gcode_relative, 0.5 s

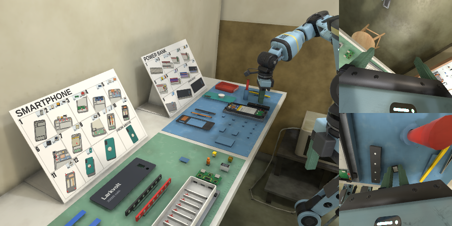R 293 -449 840, 0 0 -100, 4 -100 0, 16. L 290 389 1041, 0 0 -100, -25 97 0, 110. Base. Camera 529 855 1418, 16 -87 -46, -98 -17 0

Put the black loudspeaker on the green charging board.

T1 G91 G1 X0.6 Y7.0 Z31.6 A-0.1 B0.4 C1.5 S13.2
